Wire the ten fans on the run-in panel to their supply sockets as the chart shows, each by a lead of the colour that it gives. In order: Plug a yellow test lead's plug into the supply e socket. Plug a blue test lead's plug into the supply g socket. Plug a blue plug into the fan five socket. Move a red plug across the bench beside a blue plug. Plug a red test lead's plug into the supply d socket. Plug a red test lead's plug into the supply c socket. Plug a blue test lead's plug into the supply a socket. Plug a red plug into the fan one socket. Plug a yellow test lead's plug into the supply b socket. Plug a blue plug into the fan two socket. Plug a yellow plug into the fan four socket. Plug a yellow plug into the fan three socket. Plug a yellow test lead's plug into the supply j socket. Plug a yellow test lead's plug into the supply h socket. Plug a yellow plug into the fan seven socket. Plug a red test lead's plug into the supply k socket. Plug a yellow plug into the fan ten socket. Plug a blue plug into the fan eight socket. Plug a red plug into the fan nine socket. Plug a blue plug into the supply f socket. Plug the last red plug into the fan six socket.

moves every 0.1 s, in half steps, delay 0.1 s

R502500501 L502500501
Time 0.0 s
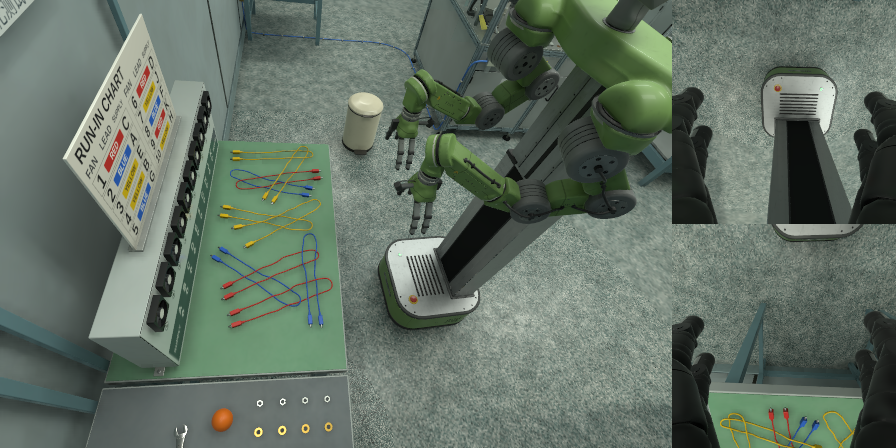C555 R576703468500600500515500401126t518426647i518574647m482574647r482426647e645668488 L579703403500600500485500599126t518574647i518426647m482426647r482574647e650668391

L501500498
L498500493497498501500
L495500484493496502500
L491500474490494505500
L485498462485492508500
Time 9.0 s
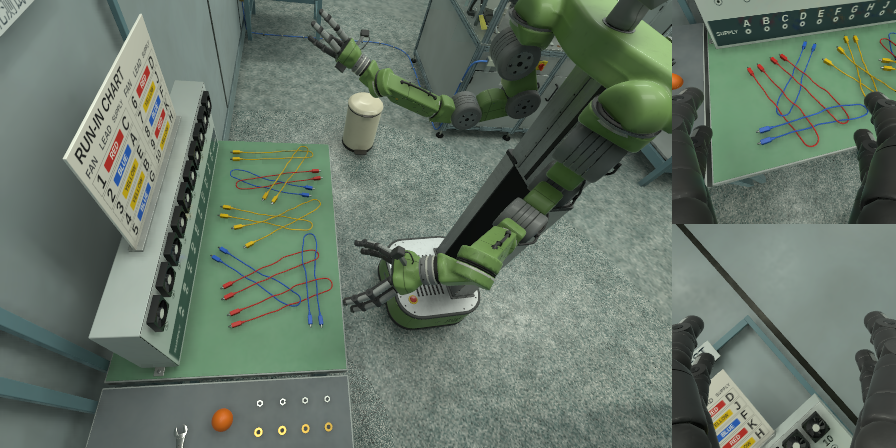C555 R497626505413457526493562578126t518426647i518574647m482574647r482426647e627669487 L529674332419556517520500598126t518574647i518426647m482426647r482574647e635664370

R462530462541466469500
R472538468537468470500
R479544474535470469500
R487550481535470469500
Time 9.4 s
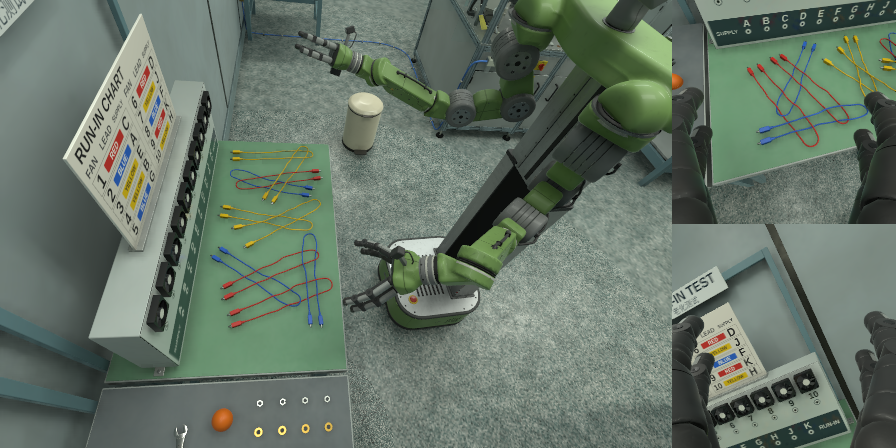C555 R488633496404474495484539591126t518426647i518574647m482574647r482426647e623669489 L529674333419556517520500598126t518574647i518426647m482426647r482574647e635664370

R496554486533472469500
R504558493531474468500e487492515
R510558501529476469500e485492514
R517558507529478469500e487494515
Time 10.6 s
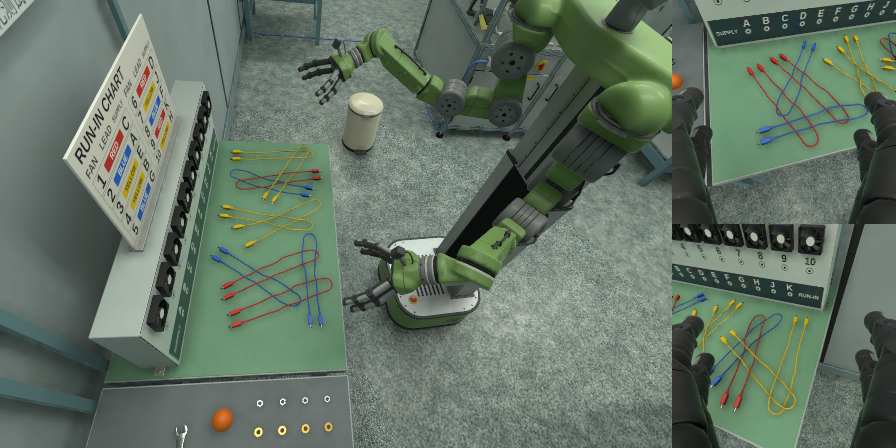C555 R498668500419544460457504590126t518426647i518574647m482574647r482426647e616665497 L529674333419556517520500598126t518574647i518426647m482426647r482574647e635665370

R524524518511492487500e495496509
R520518517510494489500e496496507
R515512513507496492500e496498507
R510508507504498493500e496498505
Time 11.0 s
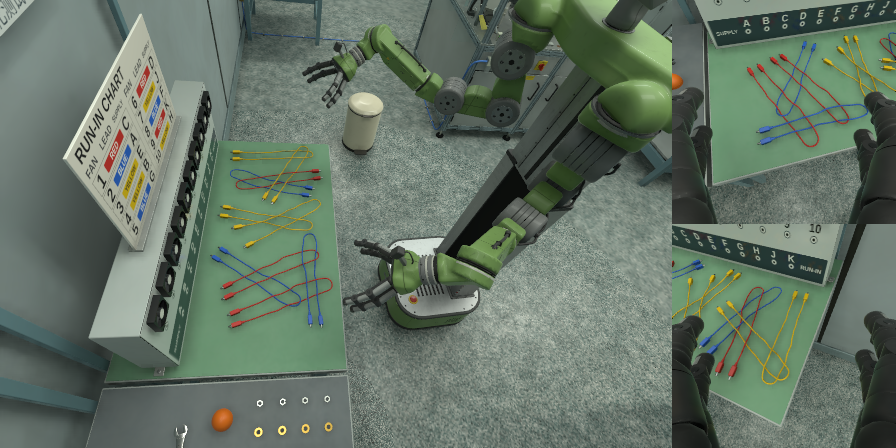C555 R502673504426554460453500588126t518426647i518574647m482574647r482426647e616665499 L529674333419556517520500598126t518574647i518426647m482426647r482574647e635665370

R507502504503498497500e497498503
Re499498502
hold
hold
hold
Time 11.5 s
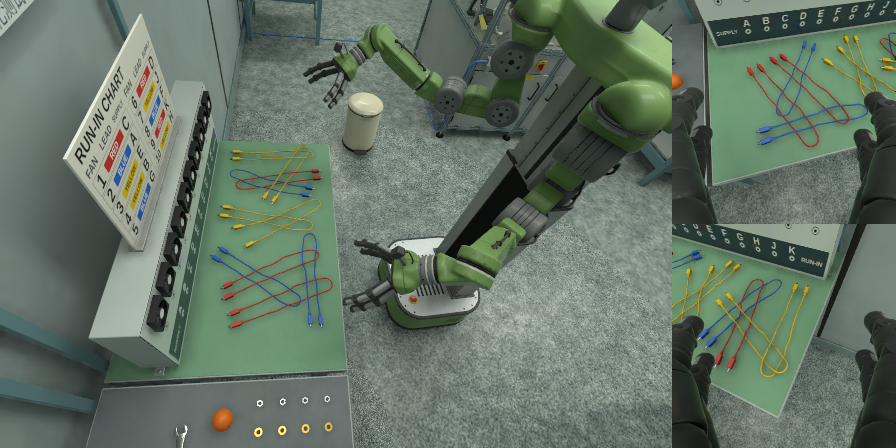C555 R503674504427556460452500588126t518426647i518574647m482574647r482426647e615664499 L529674333419556517520500598126t518574647i518426647m482426647r482574647e635665370

hold
hold
R504498501
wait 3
R503504499e498510499 L502504501e498506499
R503520499e498524499 L502520501e498522499
R502536501e498538499 L502536501e498538499
R502542501e497542501 L502540501e498544499
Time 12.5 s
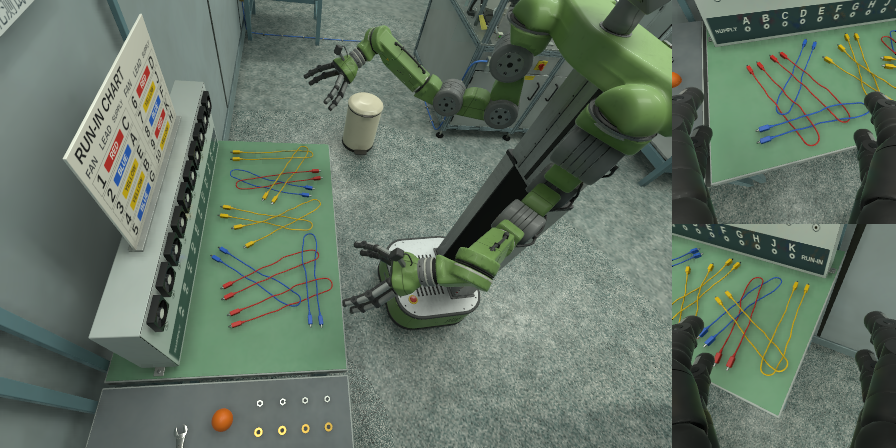C555 R503678504427556460452500588126t518426647i518574647m482574647r482426647e615669499 L529678333419556517520500598126t518574647i518426647m482426647r482574647e635669370

R502536501e497538501 L502536501e498538499
R502522501e498526499 L502522501e498524499
hold
hold
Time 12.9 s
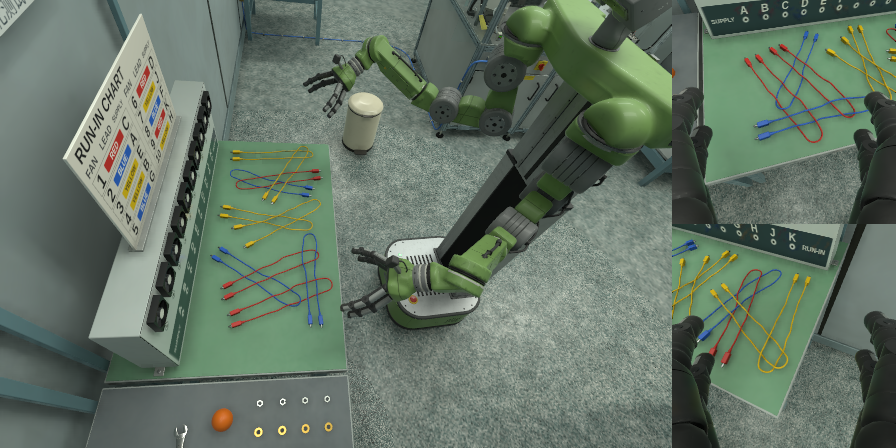C555 R503684504427556460452500588126t518426647i518574647m482574647r482426647e615675499 L529683333419556517520500598126t518574647i518426647m482426647r482574647e635674370

hold
hold
hold
B502501500
B508503499
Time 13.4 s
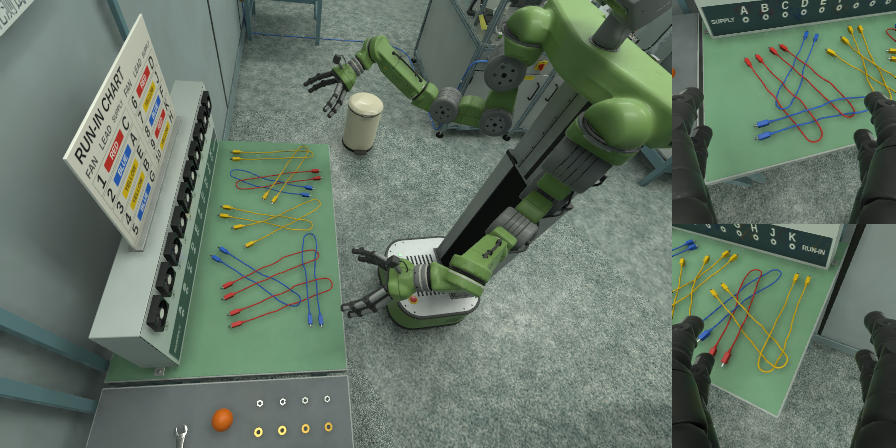C555 R503684504427556460452500588126t518426647i518574647m482574647r482426647e615674499 L529683333419556517520500598126t518574647i518426647m482426647r482574647e634674370

B517507497
L497502497501500498500 B526512495
B535516493
B543519492
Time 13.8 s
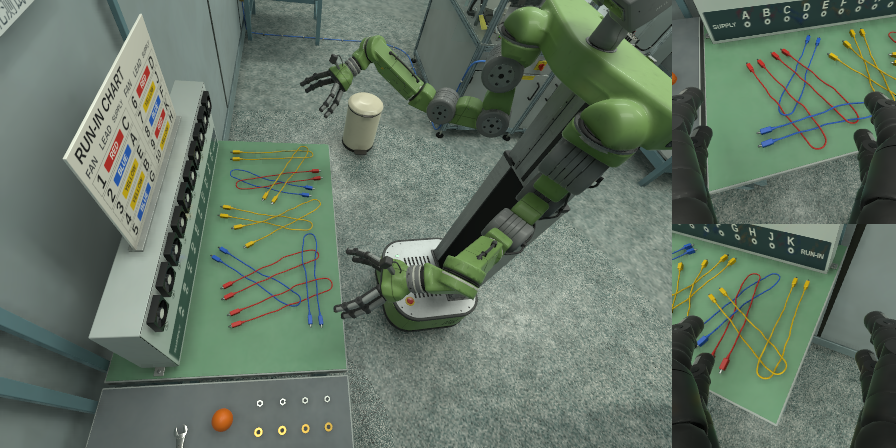C555 R497683502427556461453500588126t518426647i518574647m482574647r482426647e606674494 L521682330419556517521500598126t518574647i518426647m482426647r482574647e624674364

L497506495 B549521491
B553523490
B555524490
B556524490
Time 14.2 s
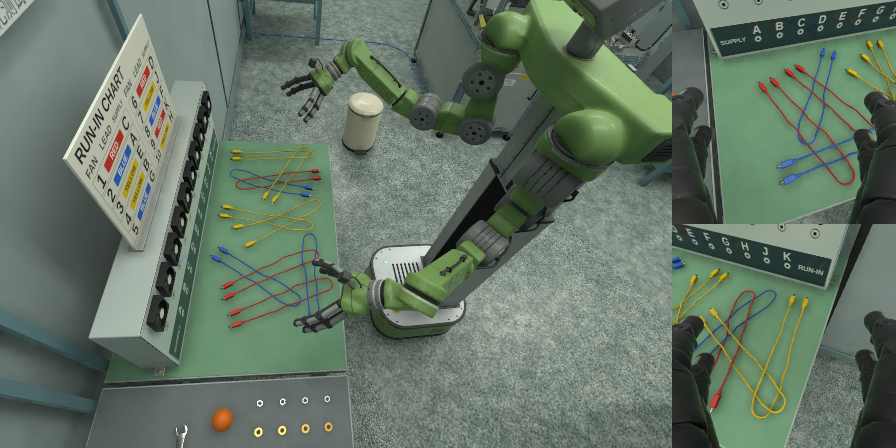C555 R481684495426556463455500589126t518426647i518574647m482574647r482426647e593674486 L501684322420556520523500597126t518574647i518426647m482426647r482574647e608674356

B555523490
B553522490
B549521491
B542519492
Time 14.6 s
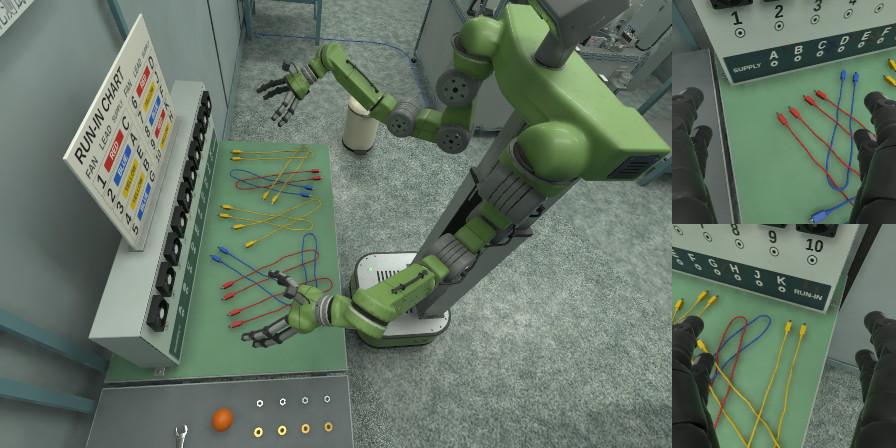C555 R459684486425556465458500591126t518426647i518574647m482574647r482426647e568674473 L473684313420556522527500596126t518574647i518426647m482426647r482574647e578674343

B535516493
B526512495
B517507497
B507503499
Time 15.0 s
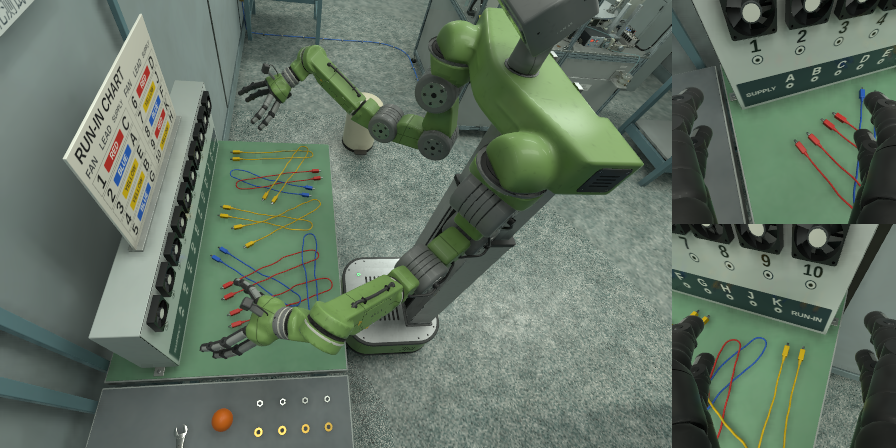C555 R447684482424556467460500591126t518426647i518574647m482574647r482426647e559674468 L459684309421556524528499596126t518574647i518426647m482426647r482574647e568674338

hold
hold
hold
hold
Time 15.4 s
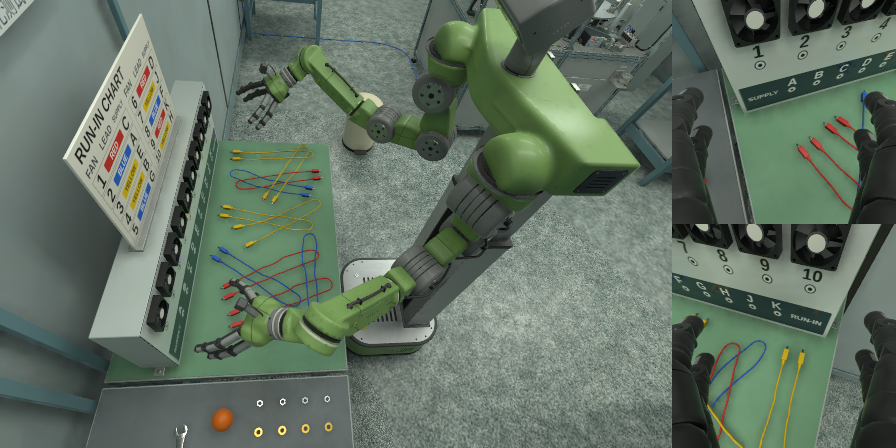C555 R447683482424556467460500592126t518426647i518574647m482574647r482426647e558674467 L458683309421556524528500596126t518574647i518426647m482426647r482574647e566674337

hold
hold
hold
hold
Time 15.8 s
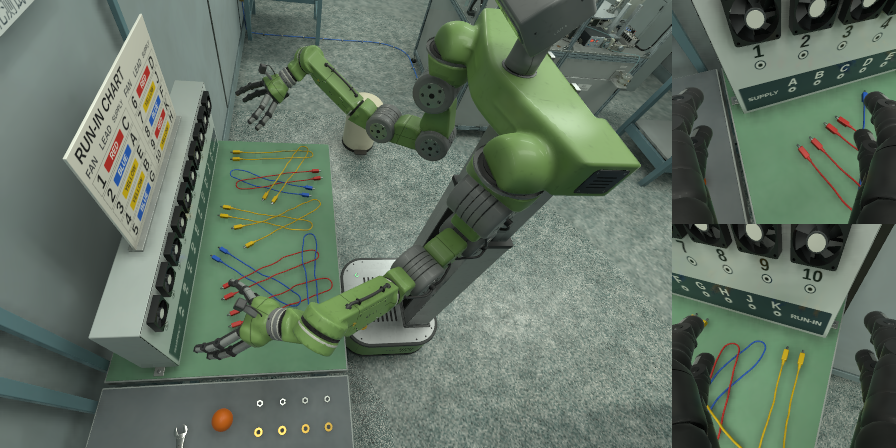C555 R446684482424556467460500592126t518426647i518574647m482574647r482426647e557674467 L457684308421556524528500596126t518574647i518426647m482426647r482574647e566674337

R491510474t500502500i500498500m500498500r500502500
R476526444499502502500t500508500i500492500m500492500r500508500
R464540415t500512500i500488500m500488500r500512500
R460546401499504504500t500511500i500489500m500489500r500511500
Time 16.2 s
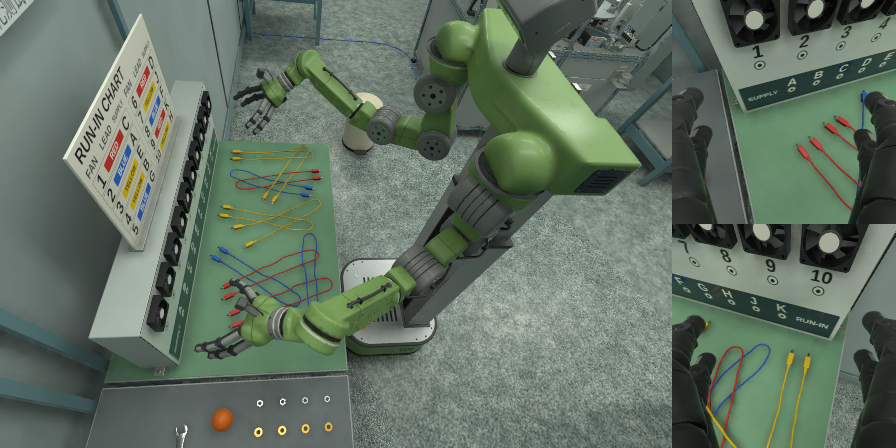C555 R443687475424556467461500592121t518432647i518568647m482568647r482432647e557677464 L458683309421556524528500596126t518574647i518426647m482426647r482574647e566674337

R466552390499504504500t500508500i500489500m500489500r500511500
R479554388498504506500t500506500i500489500m500489500r500511500
R492554386498504506500t500505500i500489500m500489500r500511500
R504558384498504506500t500505500i500489500m500489500r500511500
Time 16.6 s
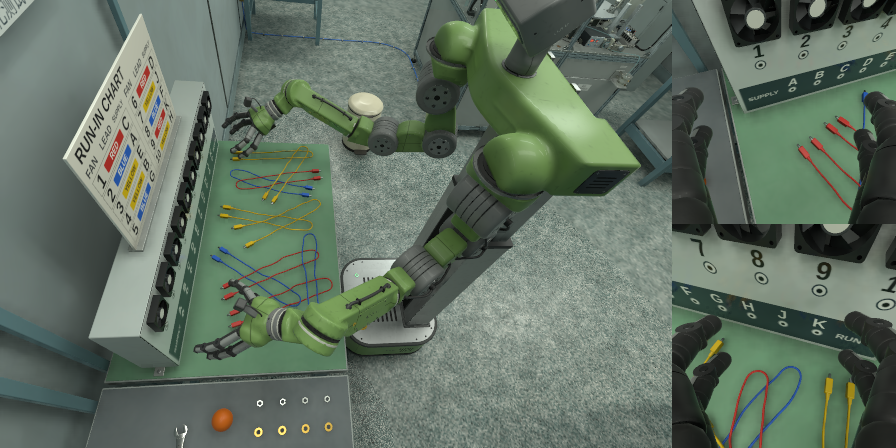C555 R436699451421554469463500593095t518443647i518554647m482554647r482446647e560682456 L457684308421556524528500596126t518574647i518426647m482426647r482574647e566674337

R510558384498504506500t500507500i500489500m500489500r500511500
R512558384498504506500t500508500i500489500m500489500r500511500
R509556385498504508500t500509500i500489500m500489500r500511500
R513558387498504506500t500509500i500488500m500488500r500512500
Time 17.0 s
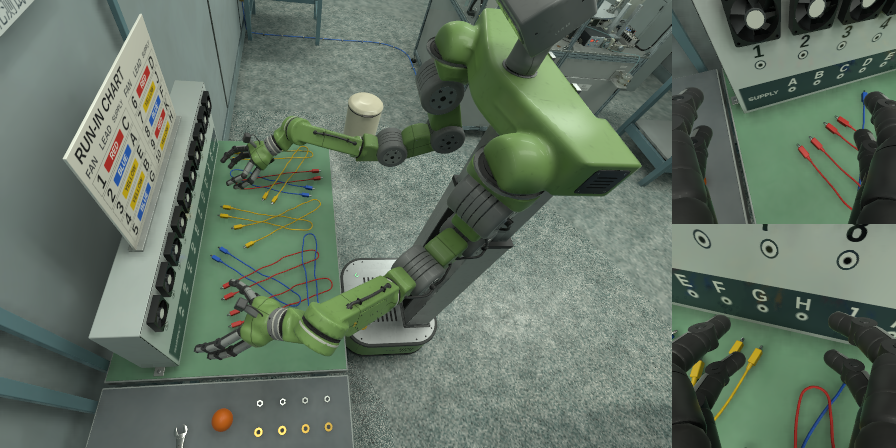C555 R437711427419551471466499594074t518451647i518541647m482541647r482459647e565687451 L458683308421556524528500596126t518574647i518426647m482426647r482574647e566674337

R532554395496504505500t500509500i500488500m500488500r500512500
R551548407t500508500i500488500m500488500r500513500
R561534435499502504500t500511500i500487500m500487500r500513500
R556518461t500512500i500487500m500487500r500513500
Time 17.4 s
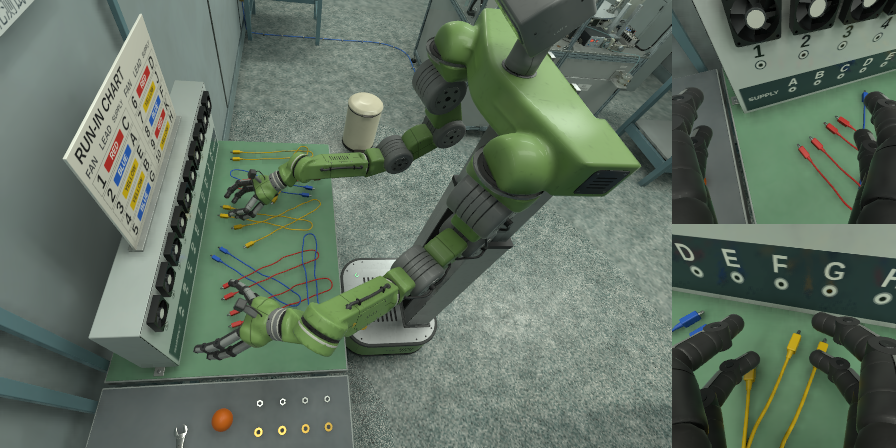C555 R444722406417548472469500595049t518462647i518527647m482527647r482473647e571690449 L457684308421556524528500596126t518574647i518426647m482426647r482574647e566674337

R537510483t500513500i500494500m500494500r500506500
R514502496t500513499i500494499m500494499r500506499
Rt500507499i500497499m500497499r500503499
Rt500508497i500484494m500484494r500516494
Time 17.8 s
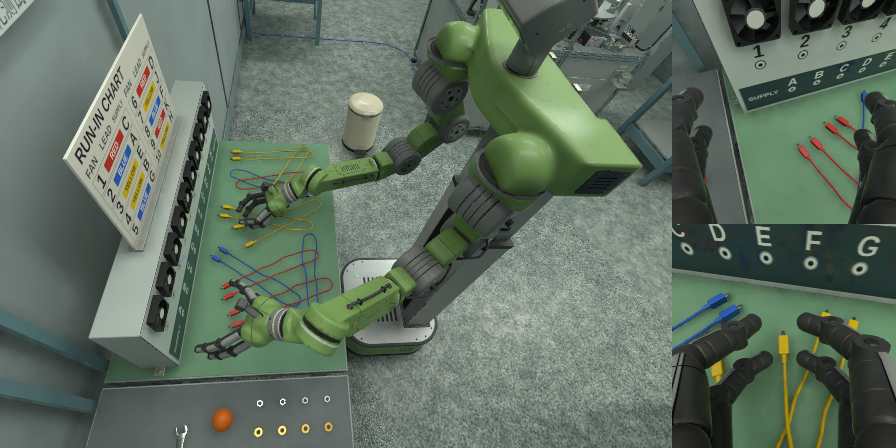C555 R451723402416547473469500595026t518476647i518518647m482518647r482482647e574690449 L458683308421556524528500596126t518574647i518426647m482426647r482574647e566674337

Rt500502500i500499500m500499500r500501500
Rt500503501
hold
Rt500506498i500491497m500491497r500509497
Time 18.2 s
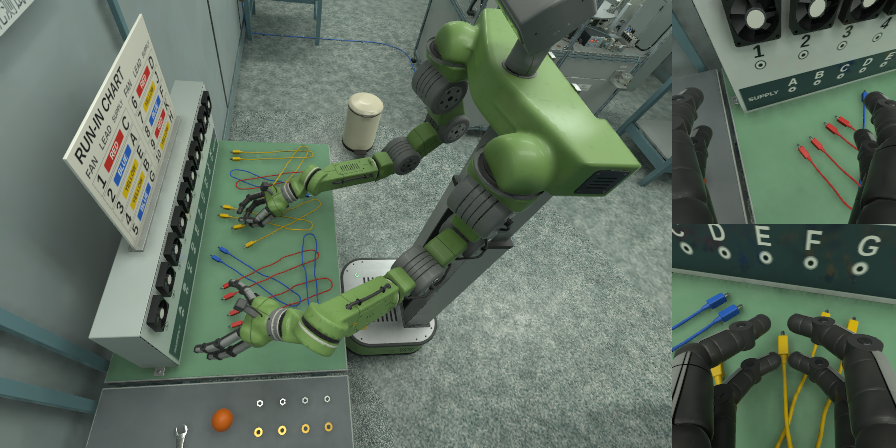C555 R450724402416547473469500595015t518483646i518514646m482514646r482486646e574690449 L457684308421556524528500596126t518574647i518426647m482426647r482574647e566674337

Rt500501500i500501500m500501500r500499500
Ri500502501m500502501
R502500501r500494502
hold
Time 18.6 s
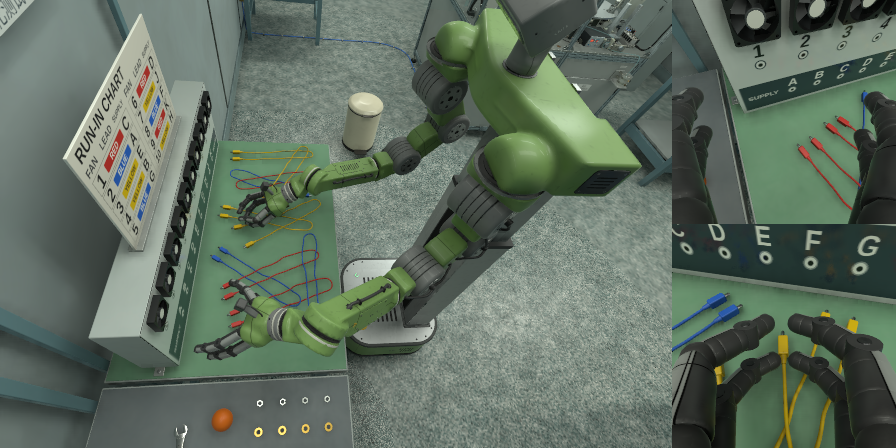C555 R450724402416547473469500595013t518484646i518514646m482514646r482487646e574690449 L457684308421556524528500596126t518574647i518426647m482426647r482574647e566674337

hold
hold
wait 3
R496512499500498500500
R490526497
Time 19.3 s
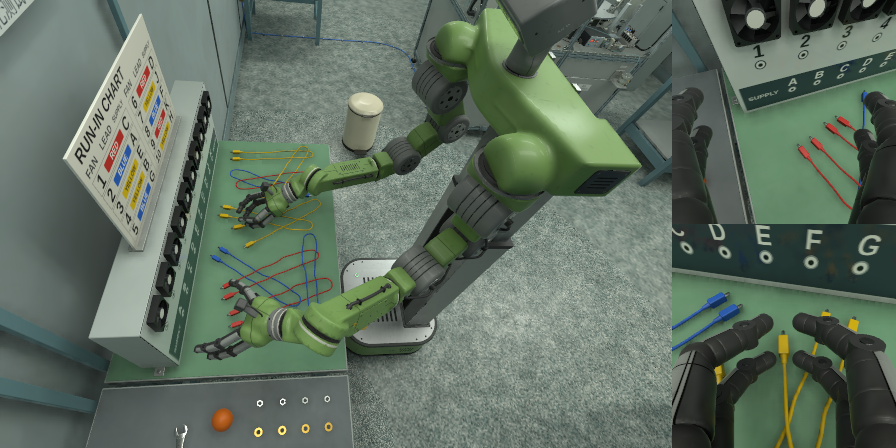C555 R450724402416547473469500595015t518484647i518515647m482515647r482485647e574690449 L457684308421556524528500596126t518574647i518426647m482426647r482574647e566674337

R488532498500498500500
R488530498498498499500
R494518498
hold
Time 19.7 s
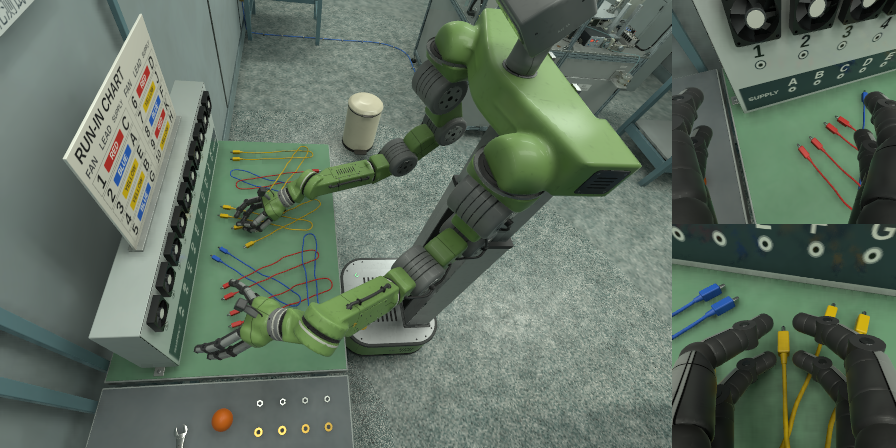C555 R447730401417547471467500595015t518484647i518515647m482515647r482485647e571692448 L457684308421556524528500596126t518574647i518426647m482426647r482574647e566674337

hold
Rt500503500i500497500m500497500r500503500
Rt500505500i500495500m500495500r500505500
Rt500505500i500495500r500505500
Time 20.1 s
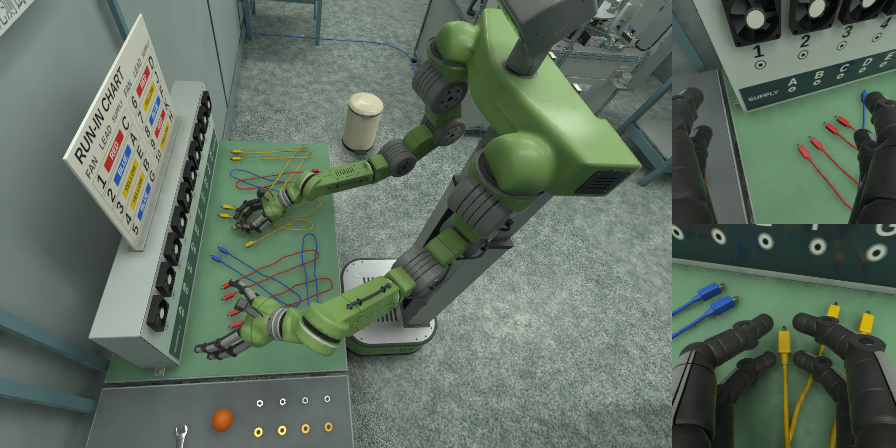C555 R447730401417547471467500595012t518486647i518514647m482515647r482486647e571692448 L458683308421556524528500596126t518574647i518426647m482426647r482574647e566674337

Rt500505500i500495500m500494500r500505500
Rt500505500i500495500m500494500r500505500
Rt500505500i500494500m500493499r500505500
Rt500503500i500497500m500497499r500502500
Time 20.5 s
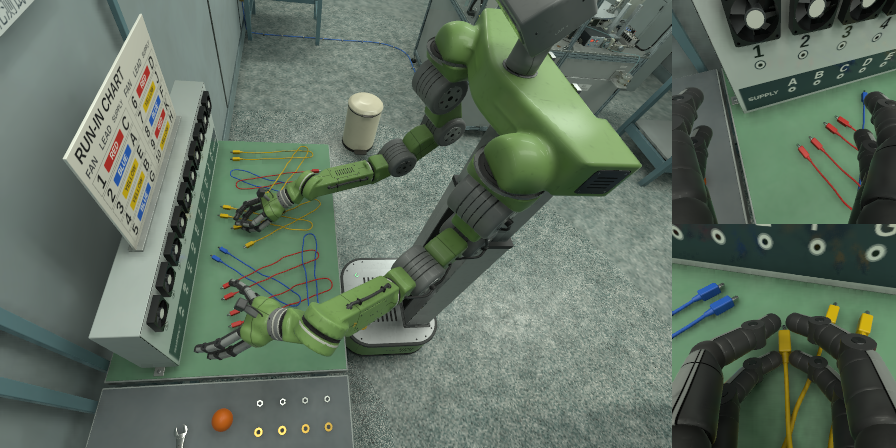C555 R447730401417547471467500595001t518491647i518509647m482511648r482490647e571692448 L457683308421556524528500596126t518574647i518426647m482426647r482574647e566674337

Rt500507496i500488494m500485493r500513493
Rt500518489i500473482m500469482r500529482
Rt500530480i500458467m500455466r500543467
Rt500532478i500457464m500453462r500545463
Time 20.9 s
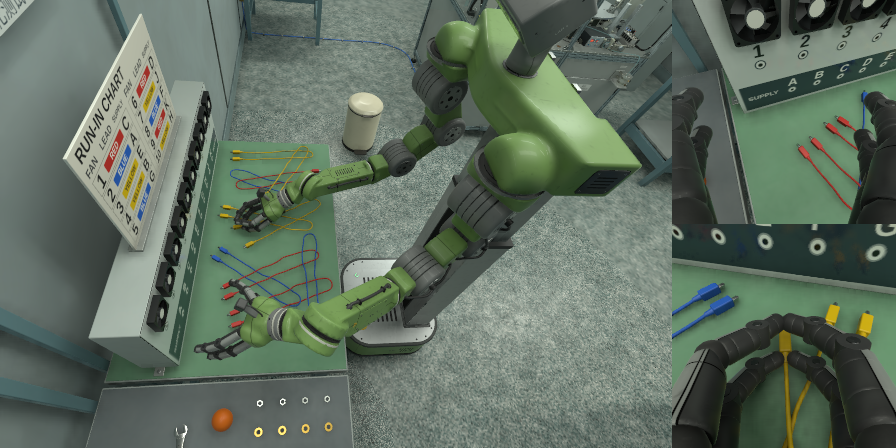C555 R447730401417547471467500595000t518495646i518505646m482509647r482493646e571692448 L457684308421556524528500596126t518574647i518426647m482426647r482574647e566674337

Rt500531478
hold
R502498501
R501472496500502500500
R496448486500508500500
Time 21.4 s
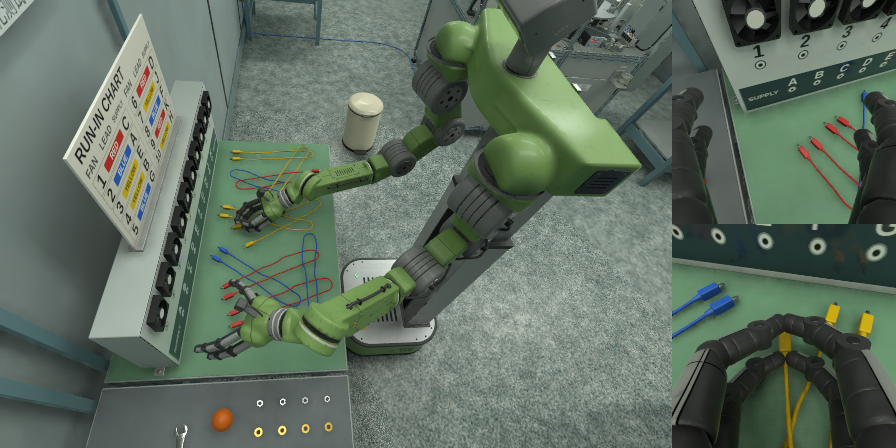C555 R447730401417547471467500595000t518496645i518505645m482508647r482493646e571692448 L457684308421556524528500596126t518574647i518426647m482426647r482574647e566674337

R475448460501522498500
R454462435501534498500
R450474434500536500500
R462482448499530502500
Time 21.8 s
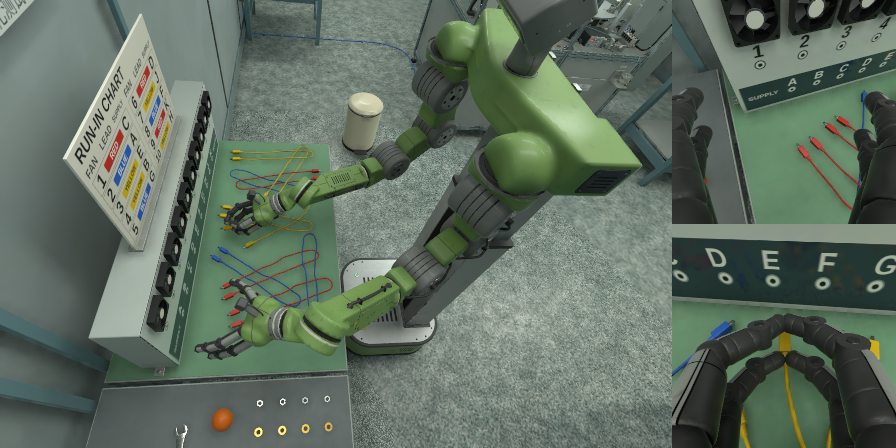C555 R441721392413548486484500599000t518496645i518505645m482508647r482493646e563690442 L458683309421556524528500596126t518574647i518426647m482426647r482574647e566674337

R482490471
R497492491500506500500
Re498510499
hold
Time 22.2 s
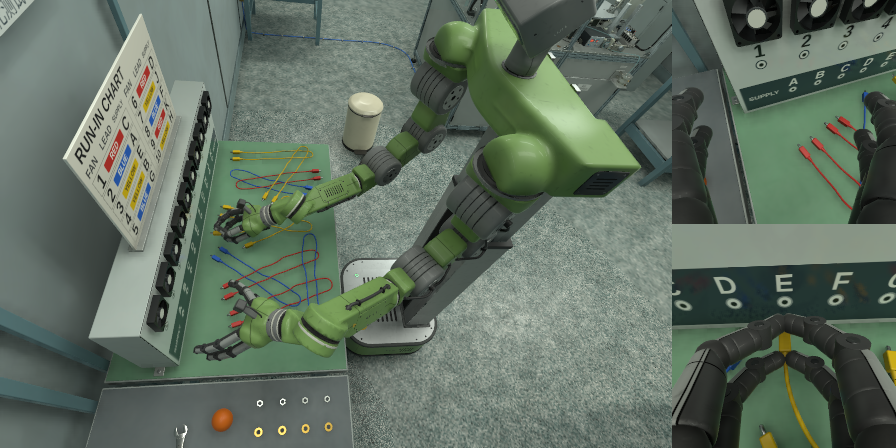C555 R437719386412548496495500600000t518496645i518505645m482508647r482493646e555688434 L457683308421556524528500596126t518574647i518426647m482426647r482574647e566674337

hold
hold
hold
hold
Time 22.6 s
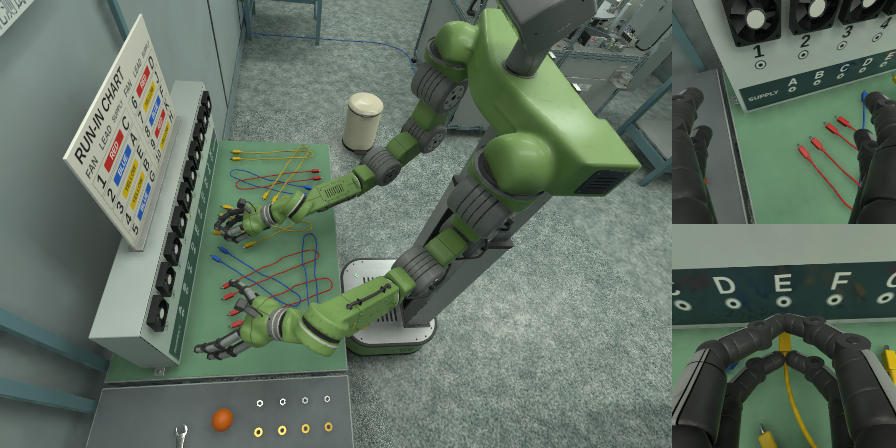C555 R437719386412548495495500600000t518496645i518505645m482508647r482493646e555688434 L457684308421556524528500596126t518574647i518426647m482426647r482574647e566674337

R503498503
hold
R495500503
R481500500499500502500
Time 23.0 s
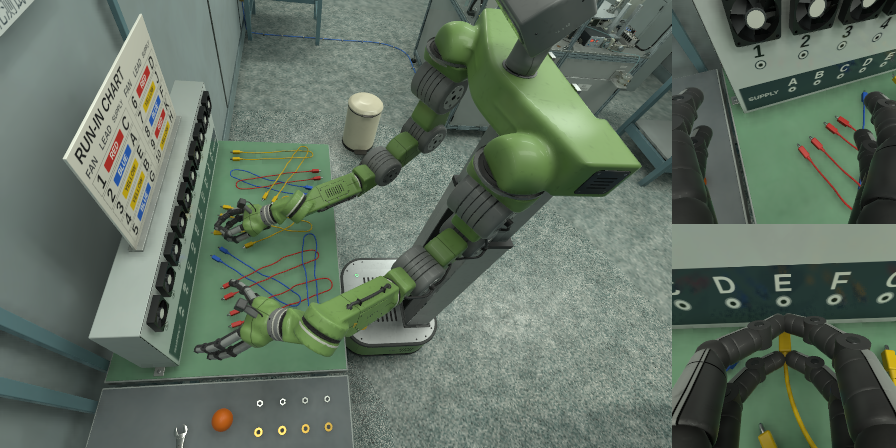C555 R437719387412548495495500600000t518496645i518505645m482508647r482493646e555688434 L458683308421556524528500596126t518574647i518426647m482426647r482574647e566674337

R469500498
R466500500499500502500
R475500500
R485498501
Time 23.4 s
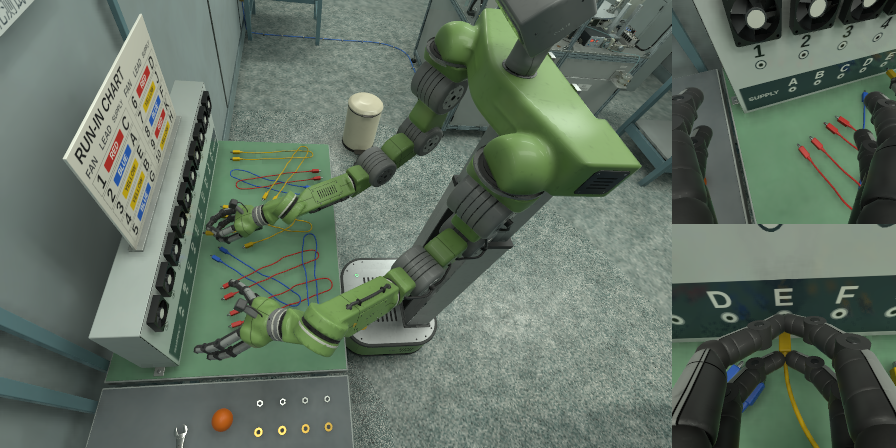C555 R430720386412547496495500600000t518496645i518505645m482508647r482493646e550687431 L457684308421556524528500596126t518574647i518426647m482426647r482574647e566674337

R489496501
R491498501
R489498503
R485498501
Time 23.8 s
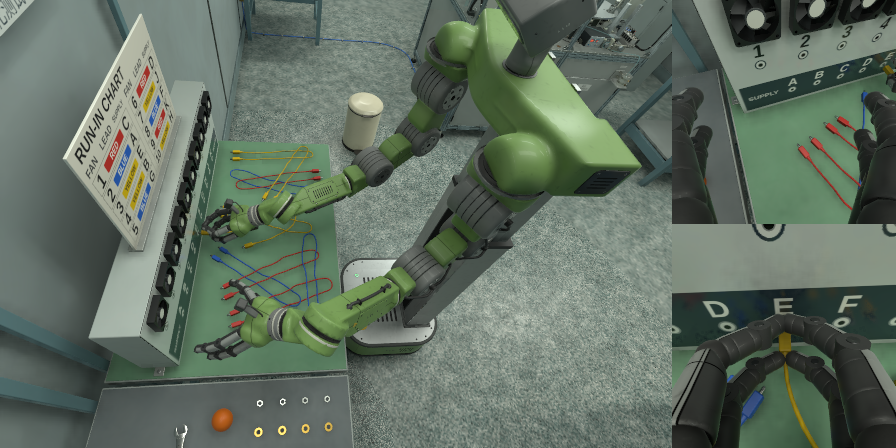C555 R427720386412547495495500600000t518496645i518505645m482508647r482493646e548686431 L458683308421556524528500596126t518574647i518426647m482426647r482574647e566674337

R479498500
R473498500
R473498500m500454463
hold
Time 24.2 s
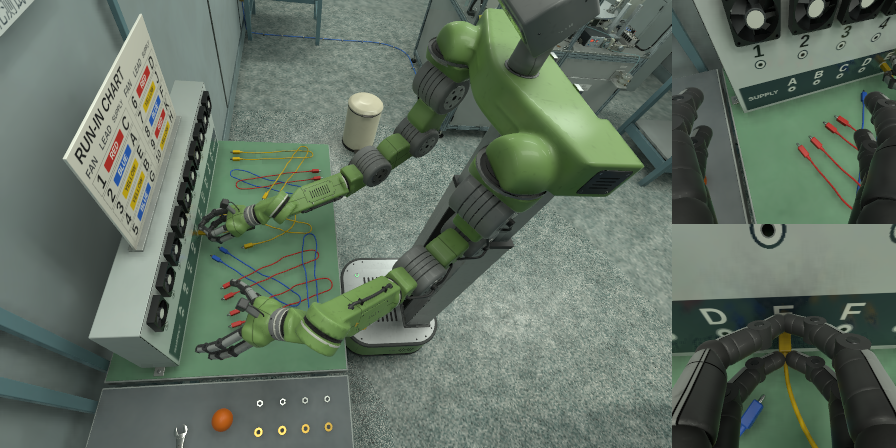C555 R425720386412548496495500600000t518496645i518505645m482508646r482493646e545685429 L458683308421556524528500596126t518574647i518426647m482426647r482574647e566674337

R487500500
R497500501
R504500501
R506500502
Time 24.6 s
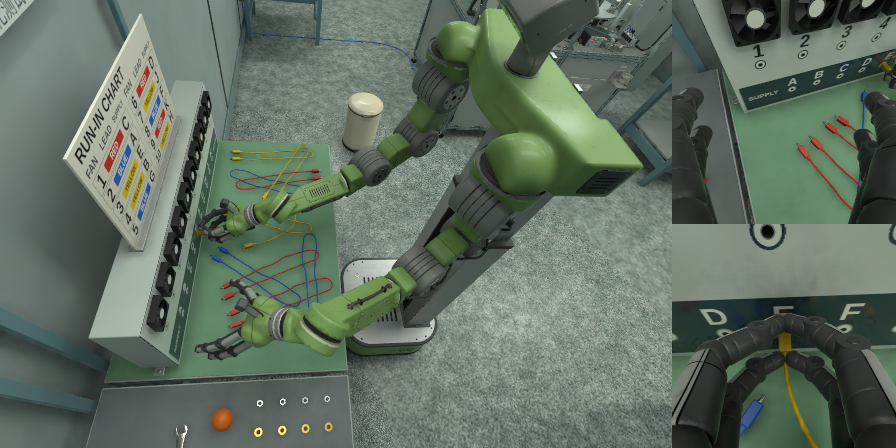C555 R425719386412547496495500600000t518496645i518505645m482508647r482493646e546685430 L457684308421556524528500596126t518574647i518426647m482426647r482574647e565674337

R506500502
hold
hold
hold
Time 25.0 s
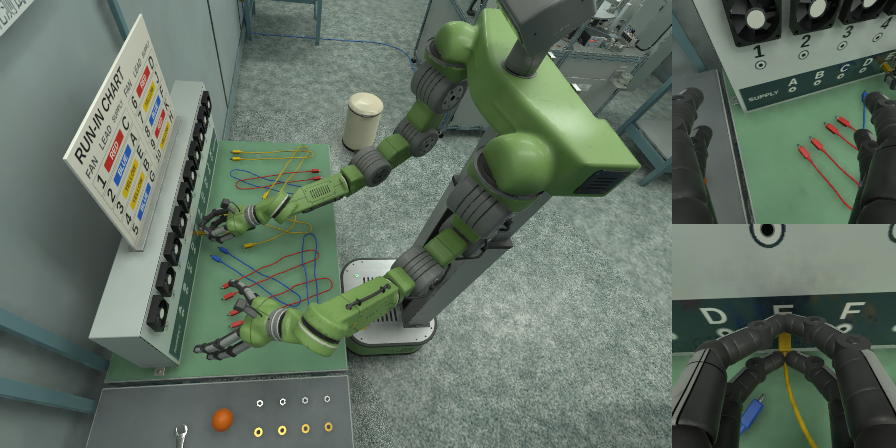C555 R426720386412547495495500600000t518496645i518505645m482508646r482493646e546686430 L457684308421556524528500596126t518574647i518426647m482426647r482574647e566674337

hold
Rt500527482i500461470m500457468r500542468
Rt500513492i500478486m500474485r500525485
Rt500495499i500501498m500498497r500501497
Rt500489501i500511501m500507500r500492500
Rm500509500r500490500
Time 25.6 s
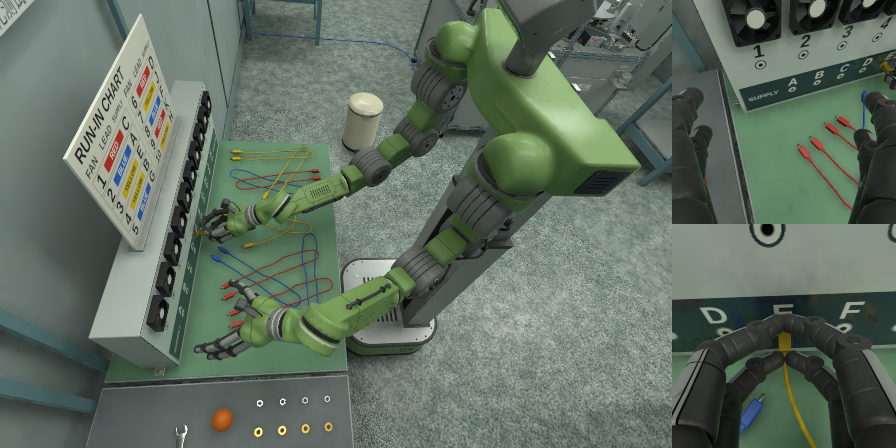C555 R426720386412547495495500600000t518494645i518505645m482508646r482493646e547686430 L457684308421556524528500596126t518574647i518426647m482426647r482574647e566674337

Rm500508501r500490501
Rt500498501m500504501r500496501 L501498503
Rm500500501r500500501
R515490505m500499500
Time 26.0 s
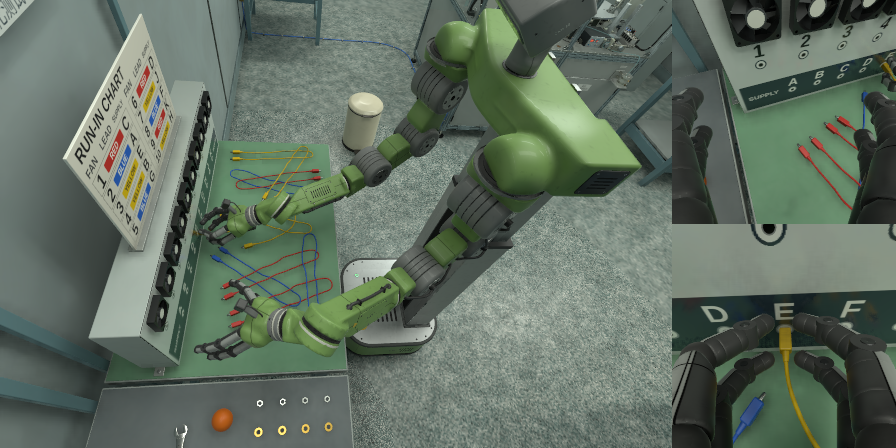C555 R426720386412547495495500600015t518485646i518515646m482517647r482483647e547686430 L457684308421556524528500596126t518574647i518426647m482426647r482574647e566674337

R539476508
R556452522501500496500
R562424543501500492500
R555416551500498487500
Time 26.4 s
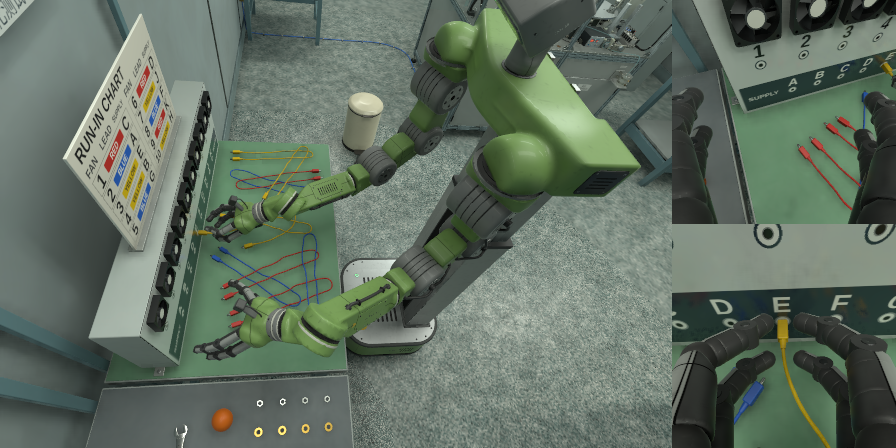C555 R433715388412548495495500600015t518485647i518516646m482516647r482484647e553687433 L457684308421556524528499596126t518574647i518426647m482426647r482574647e566674337

R544426548502500488500
R528450532501500492500
R512476516
hold
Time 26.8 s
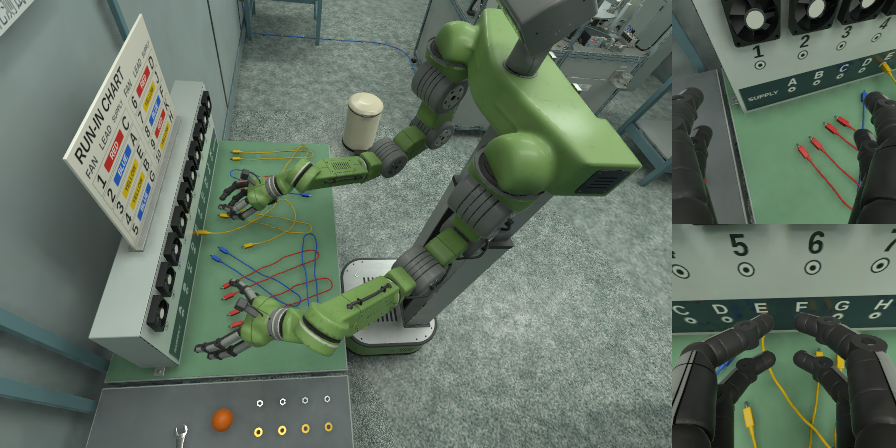C555 R442701396416554494494500600015t518485647i518516646m482516647r482484647e559683439 L458683308421556524528500596126t518574647i518426647m482426647r482574647e566674337

hold
hold
hold
R503498503
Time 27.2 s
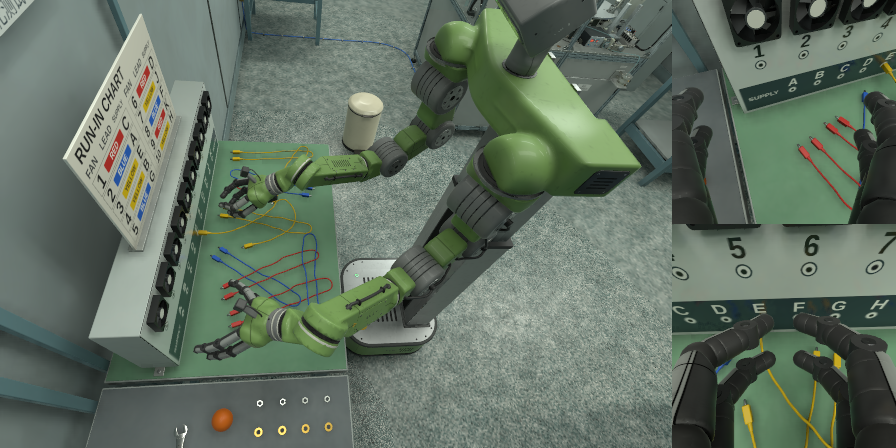C555 R442700397416554495494500600015t518485647i518516646m482516647r482484647e560683439 L457684308421556524528500596126t518574647i518426647m482426647r482574647e566674337

R503498505
hold
hold
hold
R520506502507492492500t500505500i500496500m500495500r500506500
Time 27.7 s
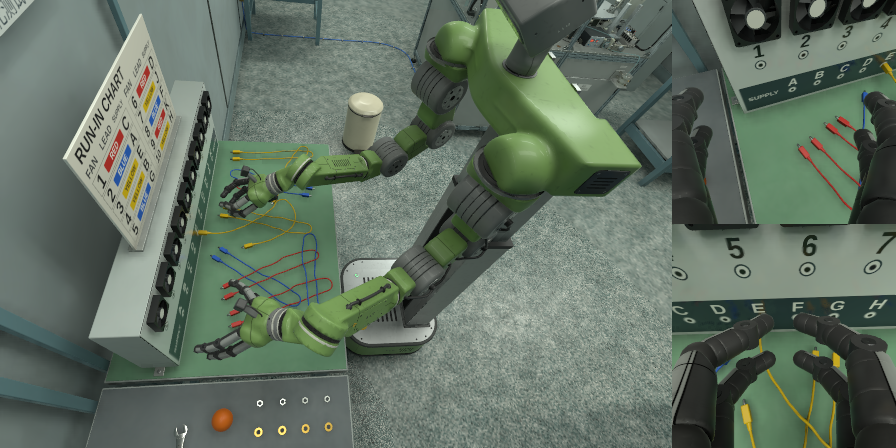C555 R442700397416554495494500600015t518485647i518516646m482516647r482484647e560683439 L457684308421556524528500596126t518574647i518426647m482426647r482574647e566674337

R541516505514482483500
R559524506520474477500t500505500i500495500m500495500r500506499
R572530506524466472500t500505500i500495500m500494500r500506499
R578532506523460467500t500505500i500495500m500494500r500506500
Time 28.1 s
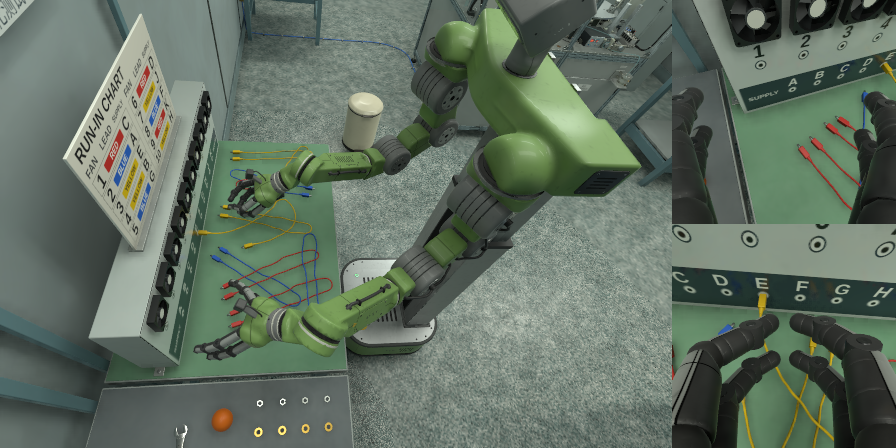C555 R452704398425565490479491597005t518490647i518511646m482511647r482490647e564682442 L457684308421556524528500596126t518574647i518426647m482426647r482574647e566674337

R578534506521458467500t500505500i500495500m500494500r500505500e517500514 Le498498499
R578536506519456468500i500495500e517506514
R580536507516454469500t500505498i500494498m500492497r500507497e519504514
R582534507512452470500t500516492i500478488m500477487r500523488e515508513 Le500496500
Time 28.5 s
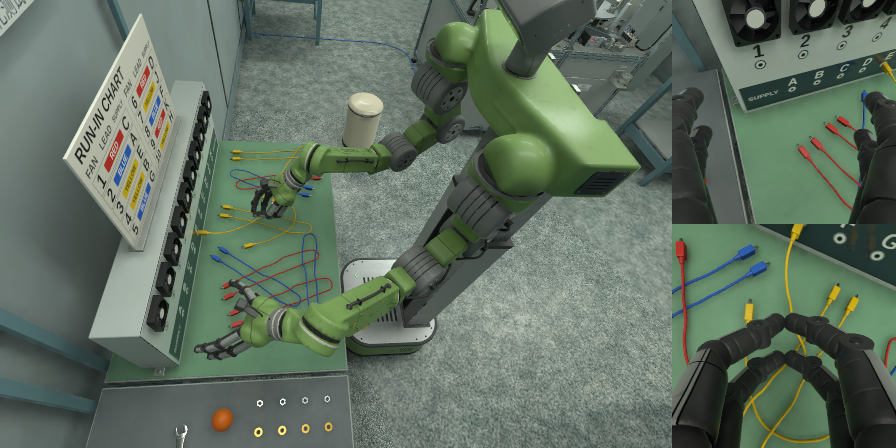C555 R468712398445582481448485584000t518494647i518508647m482507648r482493647e569682446 L457684308421556524528500596126t518574647i518426647m482426647r482574647e566674337

R584536508509450471500t500510495i500486493m500485493r500515493e517508514
R582536507506450475500t500504498i500495497m500494497r500507497e519502514
R577532508503452478500t500502498i500496498r500505497e515496511 Le498504499
R565528508500460481500m500494497e514498509
